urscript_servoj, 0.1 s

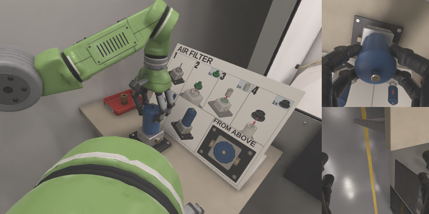R joints -13 -37 57 95 142 115 141, 442 -118 997, 34 8 -94, 92 21 34, 126, tips 18 -74 147, 18 74 147, -18 74 147, -18 -74 147. L joints 2 10 37 67 118 150 54, 552 216 1004, 0 0 -100, -47 88 0, 36, tips 19 26 146, 18 -26 146, -18 -26 146, -18 26 146. Torso joints 836. Base. Camera 360 -178 1338, 40 71 -58, 90 -43 8
servoj([-0.2187, -0.6495, 0.9905, 1.6526, 2.4743, 2.0118, 2.4688]) # right
rq_move(0) # right
set_thumb([0.018, -0.074, 0.147]) # right
set_index([0.018, 0.074, 0.147]) # right
set_middle([-0.018, 0.074, 0.147]) # right
set_ring([-0.018, -0.074, 0.147]) # right
servoj([0.0419, 0.1710, 0.6448, 1.1654, 2.0678, 2.6179, 0.9409]) # left
rq_move(183) # left
set_thumb([0.019, 0.026, 0.146]) # left
set_index([0.018, -0.026, 0.146]) # left
set_middle([-0.018, -0.026, 0.146]) # left
set_ring([-0.018, 0.026, 0.146]) # left
set_torso([0.836])
set_base([0.000, 0.000, 0.0000])

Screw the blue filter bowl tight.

servoj([-0.2196, -0.6507, 0.9901, 1.6541, 2.4742, 2.0110, 2.4700]) # right
servoj([0.0428, 0.1302, 0.7411, 1.0893, 2.1018, 2.5743, 0.4866]) # left
rq_move(213) # left
set_thumb([0.018, 0.004, 0.137]) # left
set_index([0.018, 0.007, 0.131]) # left
set_middle([-0.018, 0.006, 0.132]) # left
set_ring([-0.018, -0.005, 0.133]) # left
